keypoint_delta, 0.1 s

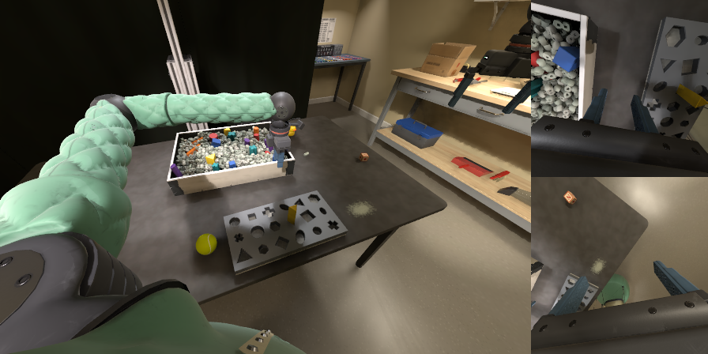R 593 187 495, 0 100 0, 91 0 -41, 110. L 48 423 555, 0 100 -1, 23 -1 -97, 41. Base. Head 24 42. Camera 589, 0 68 74, 100 0 0

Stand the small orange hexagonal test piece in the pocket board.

R500502501500501499500501499 L486504554496499500502499501 B500500500
